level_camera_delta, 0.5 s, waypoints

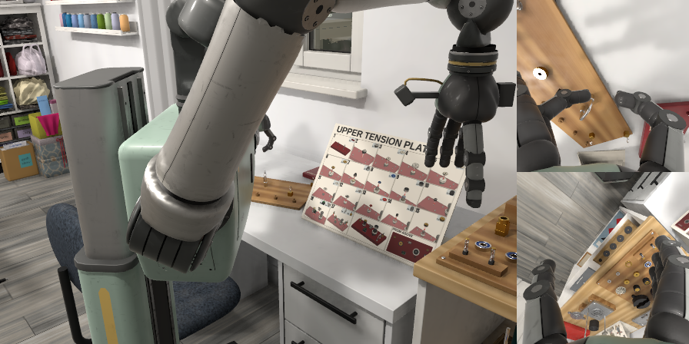R 280 253 629, 0 100 0, 11 0 99, 126, tips 0 -75 145, 23 74 147, 0 74 147, -23 74 147. L -17 534 1604, 0 100 0, 86 0 51, 28, tips 0 24 129, 23 -102 130, 0 -22 130, -23 -101 131. Base. Camera 629, -1 35 94, 100 4 0

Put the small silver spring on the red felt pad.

R500500500500500500500 L343538511500545500499t500500500i500499499m500500500r500498498
